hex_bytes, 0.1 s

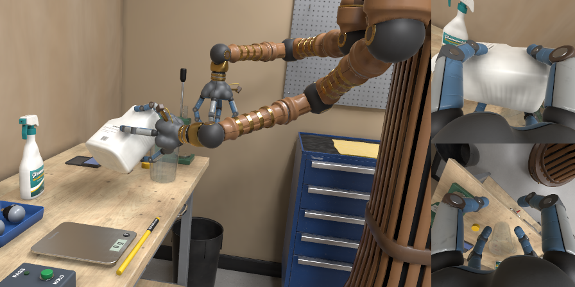R 20 321 1603, 0 100 0, -18 0 -98, 90, tips 0 -55 179, 55 0 179, 0 55 179, -55 0 178. L -239 312 1319, -87 14 47, -4 -97 23, 141, tips 0 79 180, 68 12 179, -19 -82 181, -85 -15 181. Camera 1432, 2 24 97, 100 -8 0

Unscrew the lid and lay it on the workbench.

80080080080080080089F8008008008008008008008008008008008008018008008008008005B3800800800800800800800800800800800800
